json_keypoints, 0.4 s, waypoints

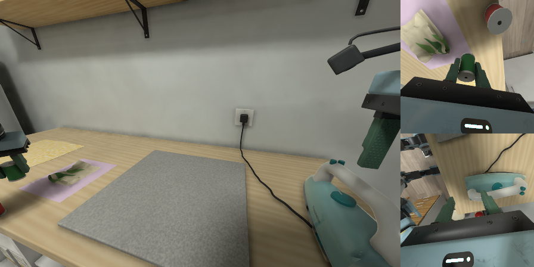R 467 -168 217, 0 0 -100, 100 0 0, 61. L 433 659 78, 18 24 -95, -80 60 1, 33. Camera 266 26 322, 90 26 -34, 28 -96 0
{"right": {"points": [466.5, -168.5, 336.6, 426.4, -168.3, 216.5, 507.3, -168.0, 216.7]}, "left": {"points": [412.4, 629.9, 192.9, 412.3, 675.0, 78.6, 454.5, 643.2, 78.2]}}

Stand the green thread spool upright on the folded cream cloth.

{"right": {"points": [466.6, -168.6, 336.5, 426.5, -168.3, 216.4, 507.4, -168.1, 216.6]}, "left": {"points": [495.0, 585.7, 191.1, 497.2, 629.3, 76.9, 534.7, 601.0, 76.5]}}
